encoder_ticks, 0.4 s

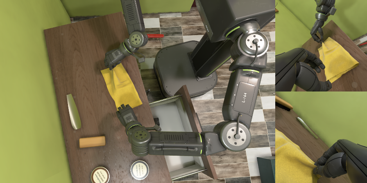R joints 92 12 -115 101 -157 67 -74, 558 59 838, 35 7 -94, 92 18 35, 0, tips 13 31 106, 18 41 105, 3 40 106, -11 38 102, -24 40 92. L joints 81 64 -86 81 130 -66 -73, 531 299 887, 4 -14 -99, -21 97 -15, 30, tips 13 -18 105, 18 -61 106, 3 -61 105, -11 -61 102, -23 -63 92. Torso joints 638. Camera 528 391 1719, -7 -21 -98, -96 27 1
3091,2186,735,3197,260,2813,1208,0,13,31,106,18,41,105,3,40,106,-11,38,102,-24,40,92,2968,2780,1071,2969,3523,1294,1221,30,13,-18,105,18,-61,106,3,-61,105,-11,-61,102,-23,-63,92,638

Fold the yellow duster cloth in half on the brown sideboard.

3084,2184,735,3206,304,2817,1195,0,14,50,99,16,33,102,4,34,104,-10,38,102,-23,40,92,2969,2780,1071,2969,3523,1294,1221,30,13,-18,105,18,-61,106,3,-61,105,-11,-61,102,-23,-63,92,638
